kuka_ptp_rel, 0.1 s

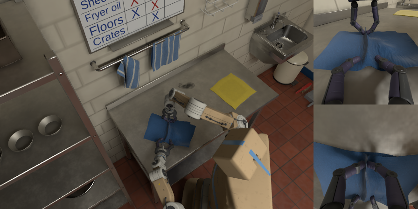R joints 130 -12 137 97 48 32 7, 426 -369 894, 0 0 -100, -100 0 0, 0, tips 0 -8 142, 0 9 141. L joints 72 -8 -77 57 -36 10 144, 427 -227 892, 0 -91 -41, -100 0 0, 35, tips 0 30 146, 0 -21 147. Torso joints 415. Camera 298 440 2299, 14 -55 -83, -98 -20 -3

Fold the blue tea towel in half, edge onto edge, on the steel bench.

R: SET_index({index_x 0.0, index_y -1.5, index_z -1.1})
L: GRIP(16.4)
L: SET_index({index_x 0.0, index_y 2.6, index_z 0.8})
